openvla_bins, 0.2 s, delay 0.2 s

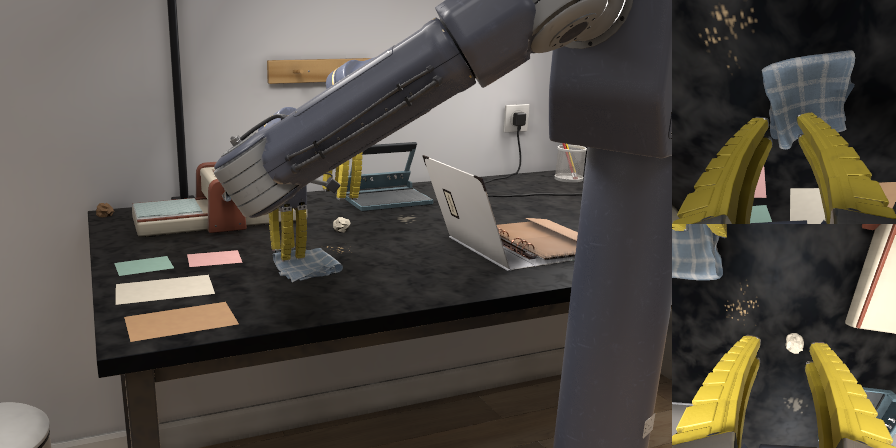R 9 -70 1538, -9 96 26, -38 -28 88, 61. L -96 56 1380, 0 95 30, 38 28 -88, 35. Camera 1256, 0 -95 -30

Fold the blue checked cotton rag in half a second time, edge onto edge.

128 128 128 128 128 128 139 128 128 128 128 128 128 2
